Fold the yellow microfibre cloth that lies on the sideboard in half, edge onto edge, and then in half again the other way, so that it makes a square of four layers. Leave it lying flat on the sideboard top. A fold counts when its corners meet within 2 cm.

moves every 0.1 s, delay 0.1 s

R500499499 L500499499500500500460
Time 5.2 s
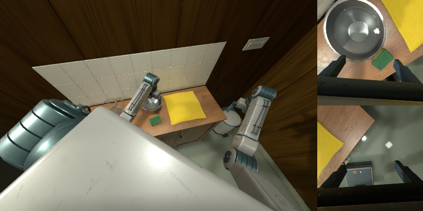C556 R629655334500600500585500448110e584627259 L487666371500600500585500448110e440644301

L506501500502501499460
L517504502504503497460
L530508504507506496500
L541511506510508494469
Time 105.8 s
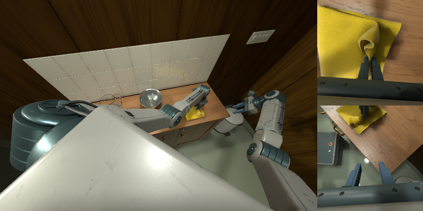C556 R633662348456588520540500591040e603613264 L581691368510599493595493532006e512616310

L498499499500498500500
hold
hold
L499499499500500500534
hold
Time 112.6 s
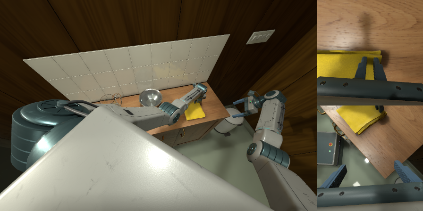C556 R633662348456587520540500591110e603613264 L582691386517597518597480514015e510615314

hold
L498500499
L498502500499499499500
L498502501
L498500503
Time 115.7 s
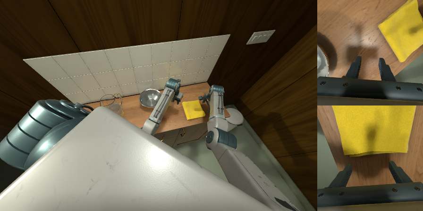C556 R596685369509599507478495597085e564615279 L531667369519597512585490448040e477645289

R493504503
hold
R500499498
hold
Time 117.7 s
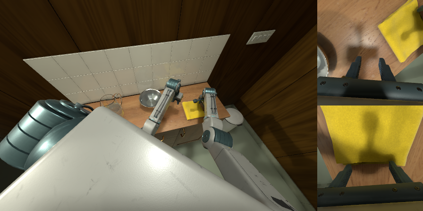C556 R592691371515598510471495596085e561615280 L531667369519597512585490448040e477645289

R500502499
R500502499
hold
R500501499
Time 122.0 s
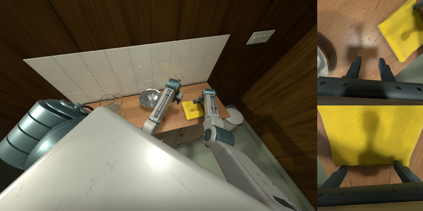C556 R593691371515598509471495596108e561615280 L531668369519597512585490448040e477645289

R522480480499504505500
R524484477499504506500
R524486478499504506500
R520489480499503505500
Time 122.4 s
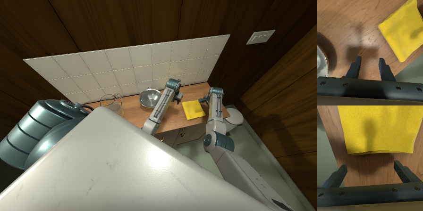C556 R599685366511599508476495597108e564619276 L531667369519597512585490448040e477645289

R513492487
hold
hold
hold
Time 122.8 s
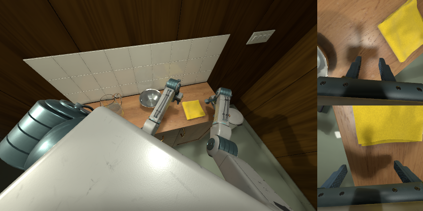C556 R604682361506600507478494597108e566622273 L531667369519597512585490448040e476645289

hold
hold
R506493496499504504500
R512488493498508508500
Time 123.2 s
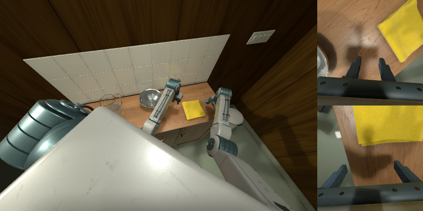C556 R605682361506600507479495598108e567622273 L531667369519597512585490448040e477645289

R519482490497512511500
R522479489497514513500
R524478487496515515500
R525477487496515515500
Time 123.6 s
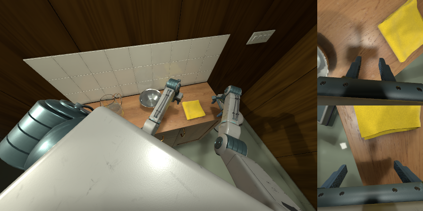C556 R611677358494600504494496600108e575619273 L531667369519597512585490448040e477645289

R525479487498515515500
R525479488500516515500
R525481487502516515500
R525482487503516515500
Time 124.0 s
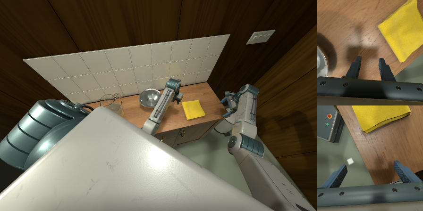C556 R621669353474596505516499599108e590614271 L531667369519597512585490448040e476645289

R525484487504516514500
R525484488504516513500
R522486489503514512500
R518488491502512510500
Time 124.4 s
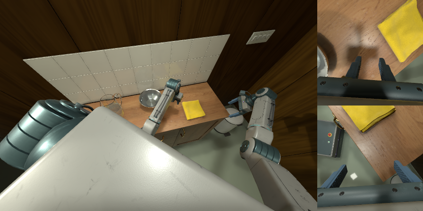C556 R630664349461591516535499594108e600613266 L531667369519597512585490448040e476645289

R510492494502508507500
R504495497
hold
hold
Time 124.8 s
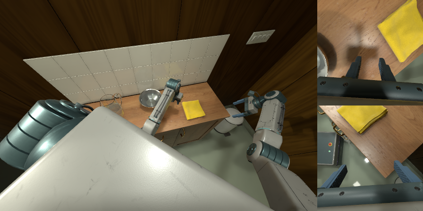C556 R633662348456588520542500591108e603613264 L531667369519597512585490448040e476645289

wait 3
R498499500
hold
hold
R498498500
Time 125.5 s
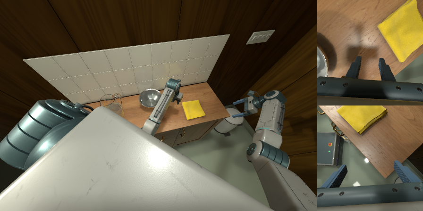C556 R633662348456588520541500591108e603613264 L531667369519597512585490448040e476645289

hold
hold
hold
hold
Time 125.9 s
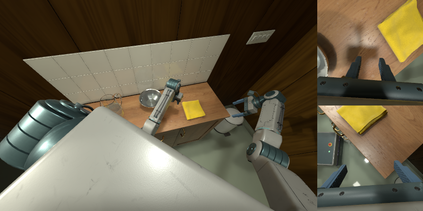C556 R633662348456588520541500591108e603613264 L531667369519597512585490448040e476645289

hold
hold
hold
hold
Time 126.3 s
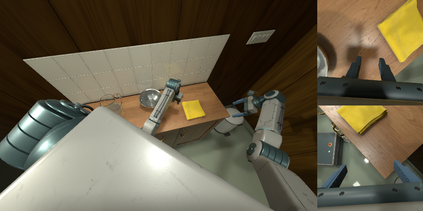C556 R633662348456588520541500591108e603613264 L531667369519597512585490448040e476645289

hold
hold
hold
hold
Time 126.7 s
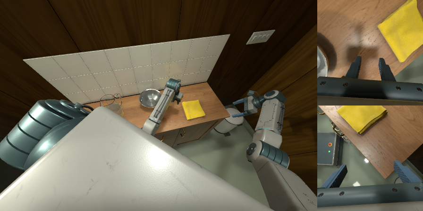C556 R633662348456588520541500591108e603613264 L531667369519597512585490448040e476645289

done
